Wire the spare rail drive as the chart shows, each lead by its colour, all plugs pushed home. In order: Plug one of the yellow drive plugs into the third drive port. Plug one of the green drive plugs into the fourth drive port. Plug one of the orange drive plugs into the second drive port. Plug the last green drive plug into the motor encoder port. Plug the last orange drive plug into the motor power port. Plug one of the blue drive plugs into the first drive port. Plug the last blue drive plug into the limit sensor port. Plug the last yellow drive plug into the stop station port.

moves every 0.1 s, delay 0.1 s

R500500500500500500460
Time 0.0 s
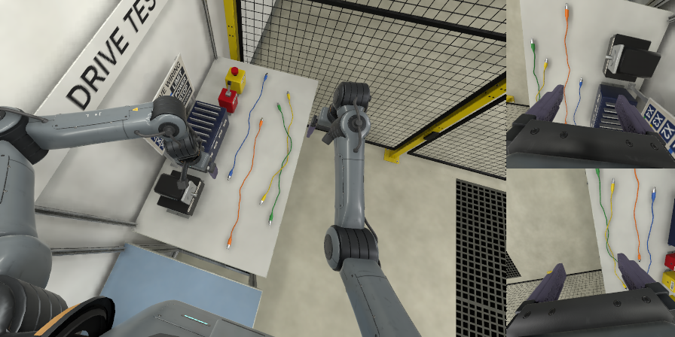C571 R560669337500600500405500531094e553632249 L454680312500600500405500531094e386591298 E518571

R496508498502499497460 L502497499499501500500
R490520494506499491460 L504493497497503501500e506494506
R485532488509497487460 L506489494496504502500e510488510
R482540483511494484460 L507485493495505502500e512486511
R482543477511492484471 L508482493495506502500e512483511
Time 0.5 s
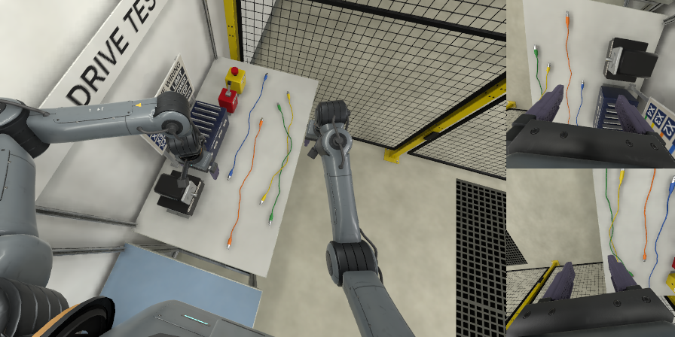C571 R556680334515598510405512528055e555638241 L456676310499600495406500535094e389589300 E518571

R484542472510491485500 L507480492495506503500e513482511
R487539468509489487500 L506478492495506503500e514477511
R490536465507488489500 L505478493495506503500e515472511
R493533462506487491500 L504477493496506503500e515472510
R496529459504486493500 L503475493497506504500e515471507
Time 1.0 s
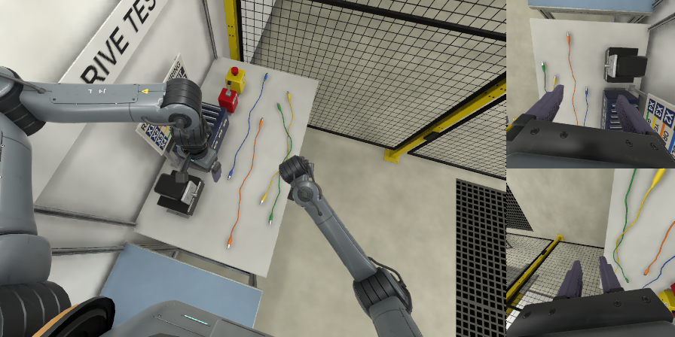C571 R548702317536588532407534512033e573644223 L460664306492599487411499546094e396577306 E518571

R500526456503485495500 L502475493497506504500e514470506
R502523454502485496500 L501475494498506504500e513471504
R505519451500484497500 L501474493499505504500e513468502
R507515449499484498500 L500472493499505504500e513466500
R510512447499483500500 L499473493499505505500e513467499
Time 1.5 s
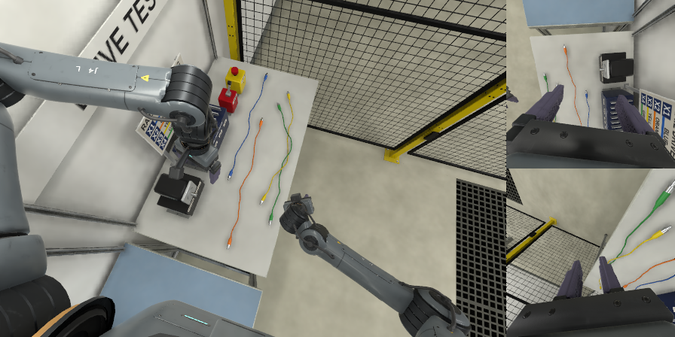C571 R549714291532583546410542487033e594638213 L460649302484597485417495556094e403560309 E518571

R511510446498482501500 L499473494500505505500e515465497
R513507444497481502500 L499473494500506505500e515461494
R512504443496481503500 L498472494500506505500e515460491
R514500442495480503500 L498472493501505505500e515460488
R515497441495478504500 L498471494502505505500e516457484
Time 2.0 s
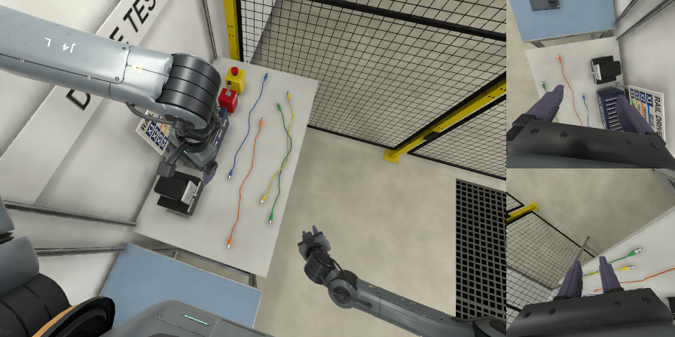C571 R555718259512586549420537454033e614623203 L459634298473596488424487564094e411539306 E518571

R516493441494477505500 L498471493502505505500e517457480
R516490441493476506500 L498471493502505505500e517458476
R517487440492475506500 L498471493502506506500e518459473
R518484438491474507500 L498471492502506506500e517463472
R517480439491473508500 L499471493503505506500e514471476
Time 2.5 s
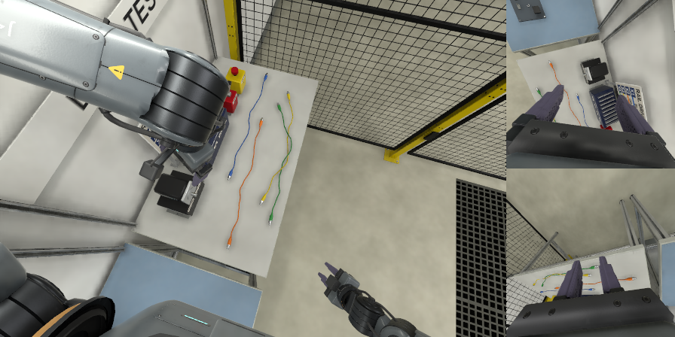C571 R564713225482591536447522418033e628598183 L458618295463593496433476571094e420516294 E518571

R515477442490474509500 L499473493503505506500e513476477
R513478449490477508500 L499477494503505505500e513476474
R511481459491481507500 L499481495503504504500e511480477
R507487475493487504500 L499488497501502503500e506490487
R504495491
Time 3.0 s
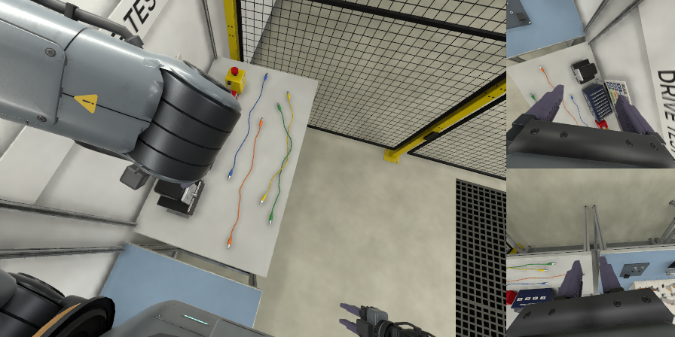C571 R571701198459591508484502401033e629575165 L458605291454589505442466575094e427502280 E518571

hold
L500500500
hold
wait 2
R501501500
hold
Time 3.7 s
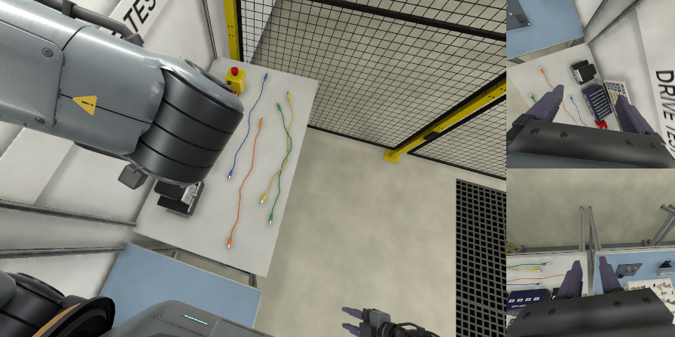C571 R571700197459591506486500401033e629573164 L458604291454589504443466575094e427501279 E518571

hold
hold
R500502500 L500502500
R500506500e500506501 L500506500e501506500
R500512500e500513500 L500512500e500512499
R500518500e500518500 L500518500e500518499
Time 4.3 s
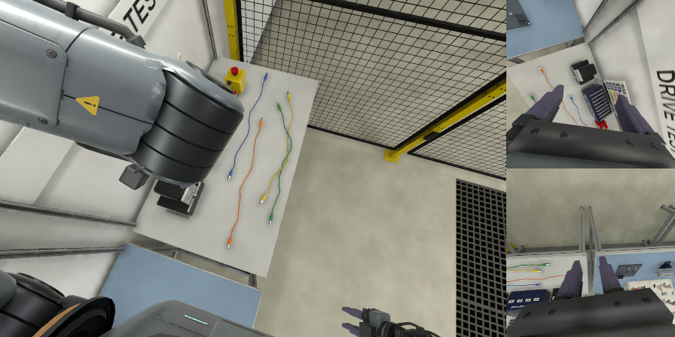C571 R571701197459591506486500401033e629574164 L458605291454589504443466575094e427501279 E518571

R500523501e500522502 L500523500e501521501
R500525500e501524503 L500525500e502523503
R500523500e500522501 L500522500e501522502
R500521500e500521501 L500521500e500521501
R500521501e500520501 L500521500e500520501
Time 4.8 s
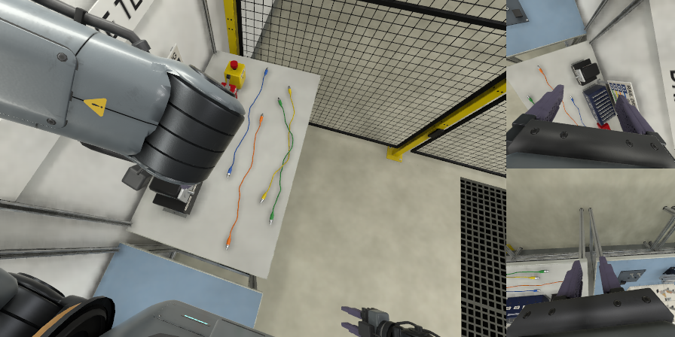C571 R571702197459591506486500401033e629575165 L458606291454589504443466575094e428502280 E518571

R500519499e500519500 L500519500e500519500
R500518501e500518499 L500519500e500519500
R500518499e500518499 L500518500e499519499
R500518501e500519499 L500518500e499519499
R500520499e500520500 L500520500e500520500
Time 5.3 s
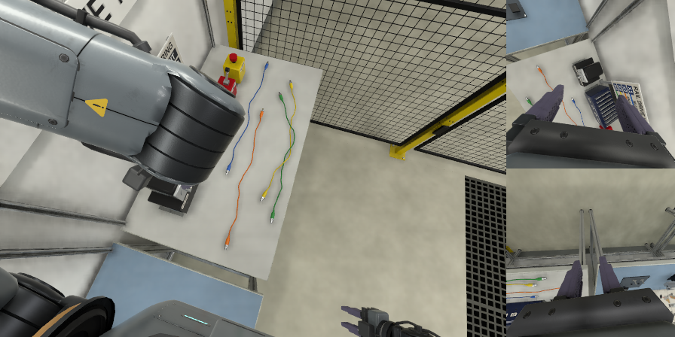C571 R571702197459591506486500401033e629575165 L458606291454589504443466575094e428502280 E518571

R500520501e500520500 L500520500e500520500
R500520500e500520500 L500520500e500520500
R500519500e500519500 L500519500e500519499
R500519499e500519499 L500519500e500519499
R500516500e499517497 L500516500e499518498
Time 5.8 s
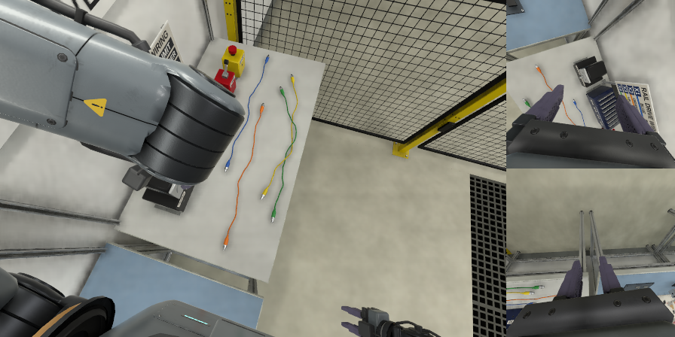C571 R571702197459591506486500401033e629575165 L458606291454589504443466575094e428502280 E518571

R500511501e499512496 L500510500e498514496
L500504500e498507497
hold
L500501500
R500501500
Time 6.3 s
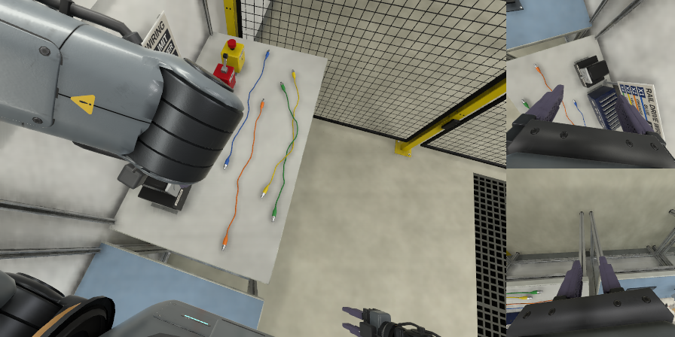C571 R571700197459591506486500401033e629573164 L458604291454589504443466575094e427501279 E518571

hold
hold
B501500504
B502500511
B503500519
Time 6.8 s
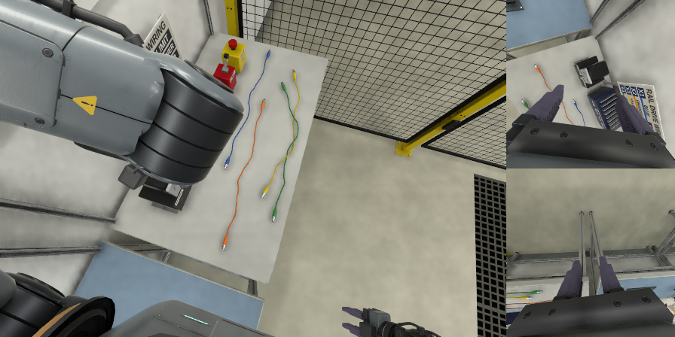C571 R571701197459591506486500401033e629574163 L457604291454589504443466575094e428501279 E518571

B505500527
B506500536
B507501543
B508501550
B510501556
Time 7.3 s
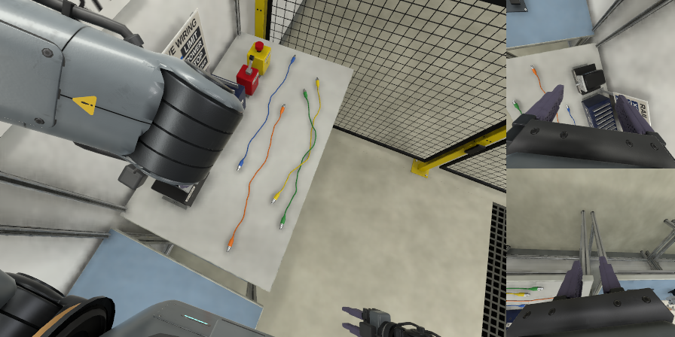C571 R571701197459591506486500401033e628574161 L457604291454589504443466575094e429501280 E518571

B511501561
B511501566
B512501571
B513501575
B513501578
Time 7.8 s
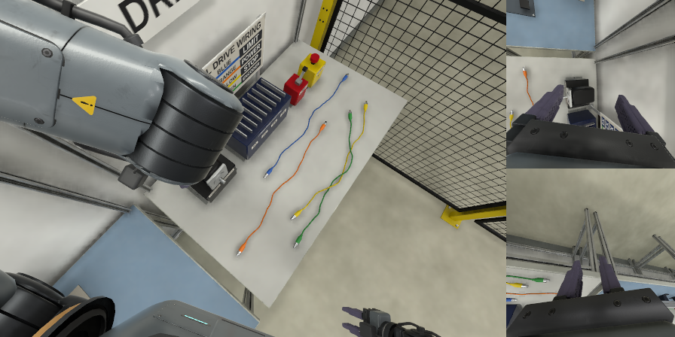C571 R571701197459591506486500401033e627574159 L457604291454589504443466575094e429501280 E518571

B513501579
B514501579
B514501580
B514501580
B513502578
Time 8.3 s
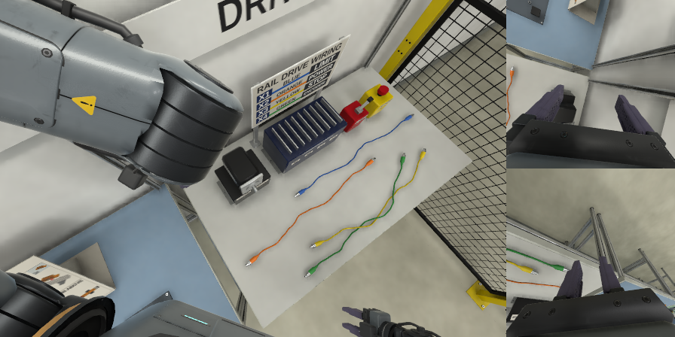C571 R571701197459591506486500401033e627574159 L458604291454589504442466575094e429501280 E518571

B513502575
B512501571
B511501567
B510501563
B510501557
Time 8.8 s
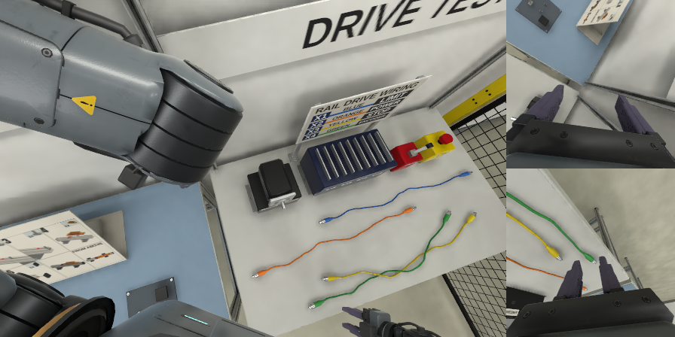C571 R571701197459591506486500401033e628574160 L458604291454589504443466575094e429501280 E518571

B509500551
B508500544
B506500537
B505500530
B504500522
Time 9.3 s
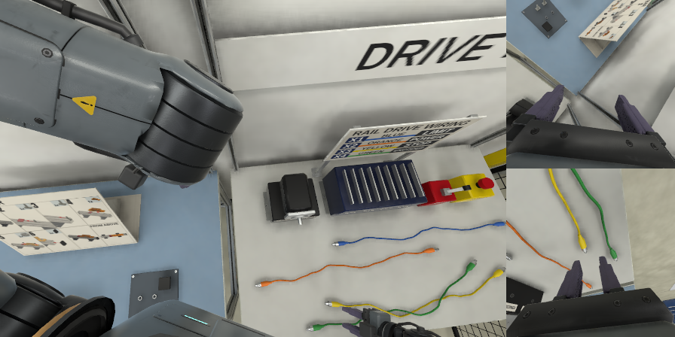C571 R571701197459591506486500401033e628574162 L457604291454589504443466575094e428501279 E518571

B502500513
hold
hold
hold
hold
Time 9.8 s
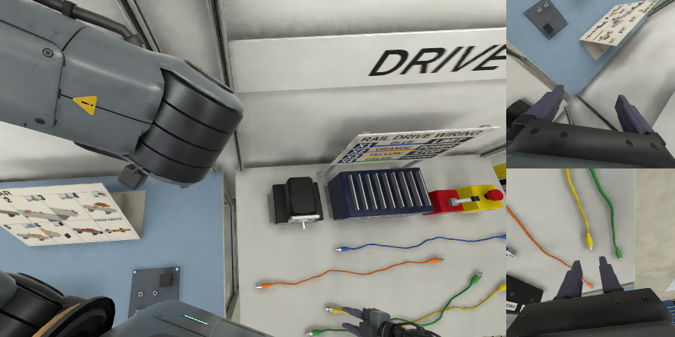C571 R571701197459591506486500401033e629574164 L457604291454589504443466575094e427501279 E518571

hold
E493499
E472497
E441493
E408489
E381486
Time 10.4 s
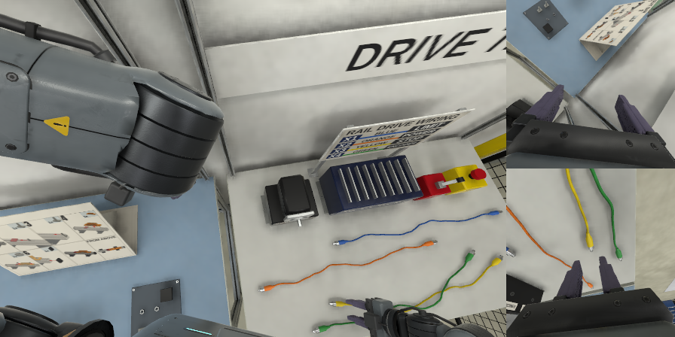C570 R577701208458591499502500400033e639574184 L450605284454589497432466565094e422501267 E509570

E364484
E360483
E368484
E387486
E417490
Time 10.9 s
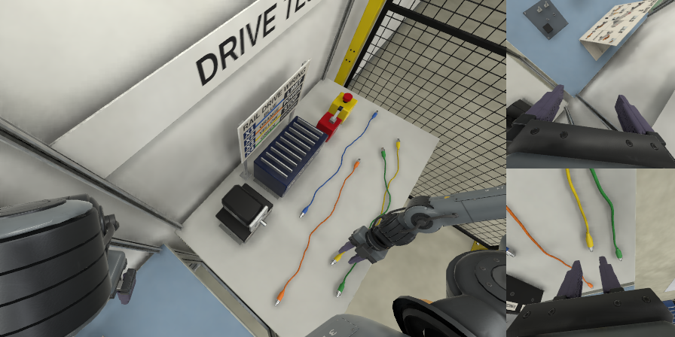C565 R577702266469591472567500426033e639575289 L432606239467589467406466503094e422502208 E467565

E452494
hold
hold
hold
hold
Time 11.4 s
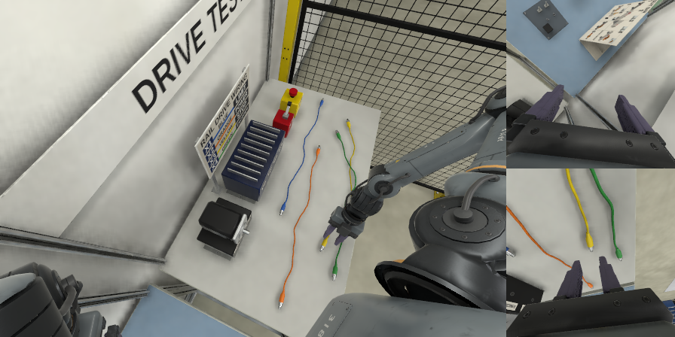C563 R569702283476591466582500443033e624575319 L433606223475589461408466482094e431503191 E454563

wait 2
R500508499
R499517497
R498526496
R498531495500499500500
R499528496
